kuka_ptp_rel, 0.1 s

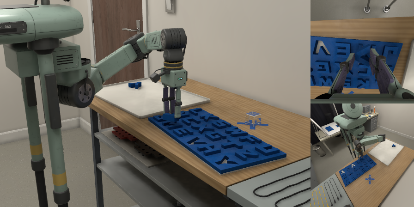R joints -25 105 66 124 64 100 77, 493 -233 79, 0 0 -100, 3 100 0, 39. Torso joints 540. Base. Camera -226 -1324 517, 49 82 -30, 86 -52 -2

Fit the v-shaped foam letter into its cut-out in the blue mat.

PTP_REL {A1 2.61, A2 -0.48, A3 0.27, A4 -1.40, A5 0.74, A6 0.81, A7 6.70}
GRIP(37.7)
